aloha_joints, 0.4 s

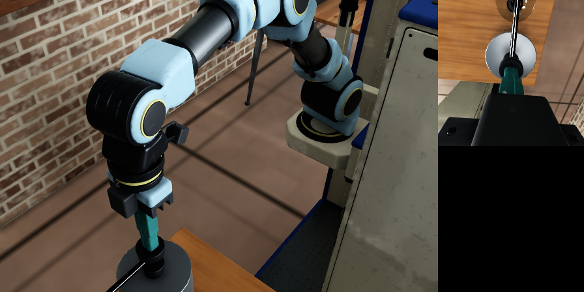R joints 9 33 19 65 -11 83 9, 769 -110 276, 0 0 -100, 0 -100 0, 0. Torso joints 705. Camera 1012 223 820, -58 -47 -67, -63 77 0
[0.155, 0.582, 0.334, 1.129, -0.184, 1.455, 0.149, 0.00, 0.705]

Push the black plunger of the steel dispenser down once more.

[0.157, 0.587, 0.333, 1.167, -0.184, 1.418, 0.152, 0.02, 0.705]
